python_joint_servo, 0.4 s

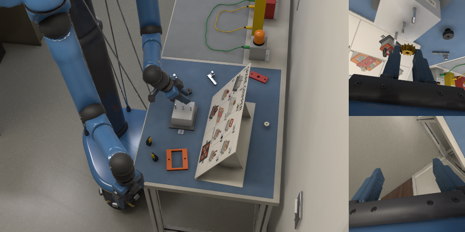R joints 22 24 90 0 -114 -22, 533 -397 157, 0 0 -100, 0 100 0, 94. L joints -45 -3 112 -36 -109 86, 389 80 120, 35 44 -83, -80 61 -1, 26. Torso joints 737. Base. Camera 1196 -787 1682, -41 40 -82, 75 65 -6
right.servo_j([0.380, 0.422, 1.569, -0.001, -1.991, -0.381])
right.gripper.move(0.094)
left.servo_j([-0.791, -0.059, 1.962, -0.632, -1.911, 1.501])
left.gripper.move(0.026)
torso.move(0.737)
base.move(0.000, 0.000, 0.000)

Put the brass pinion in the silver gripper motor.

right.servo_j([0.381, 0.422, 1.569, 0.000, -1.991, -0.381])
left.servo_j([-0.835, 0.008, 1.866, -0.645, -1.954, 1.572])
left.gripper.move(0.000)
